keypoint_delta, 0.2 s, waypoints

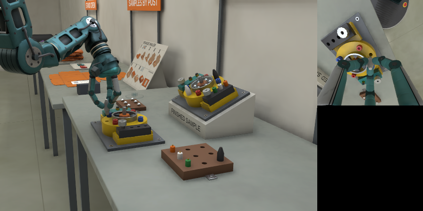R -166 292 1072, 1 100 0, -78 1 62, 12, tips 0 -14 151, 13 7 151, -12 7 152. Base. Camera 400, 0 27 96, 100 0 0

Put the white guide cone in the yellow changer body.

R500512500488500509507500494t500514492i480489487m520488486 B500500500
